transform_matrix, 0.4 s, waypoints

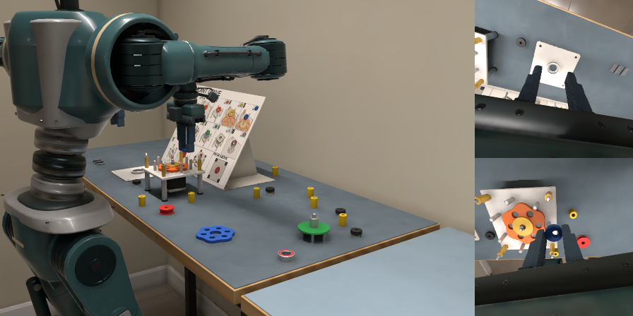R 360 45 145, 0 0 -100, 2 -100 0, 25. L 320 338 183, 0 0 -100, 9 100 0, 36. Base. Camera -480 -1050 455, 67 71 -24, 73 -69 0
right matrix: 1.000 0.016 0.001 0.360 0.016 -1.000 0.005 0.045 0.001 -0.004 -1.000 0.145; gripper: 0.025
left matrix: -0.996 0.086 0.004 0.320 0.086 0.996 0.002 0.338 -0.004 0.002 -1.000 0.183; gripper: 0.036
base: 0.000 0.000 0.000

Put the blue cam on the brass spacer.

right matrix: 0.981 -0.193 0.002 0.359 -0.193 -0.981 0.003 0.103 0.001 -0.003 -1.000 0.127; gripper: 0.018
left matrix: -0.996 0.086 0.004 0.320 0.086 0.996 0.001 0.338 -0.004 0.001 -1.000 0.183
